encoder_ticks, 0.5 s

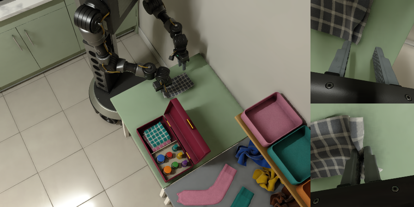R joints 2 -3 -17 89 6 -90 47, 419 -138 45, 3 5 -100, -58 -81 -5, 8. L joints 6 2 -26 88 -21 -74 -74, 457 67 62, 26 -16 -95, -81 49 -31, 36. Torso joints 944. Base. Camera 714 -936 1753, -16 37 -91, 89 46 3
2074,2016,1854,3061,2115,1026,2578,8,2118,2066,1754,3054,1806,1204,1210,36,944,0,0,2048

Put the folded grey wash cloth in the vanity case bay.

2058,2065,1799,3138,2112,1015,2588,8,2118,2066,1753,3054,1806,1204,1211,36,944,0,0,2048
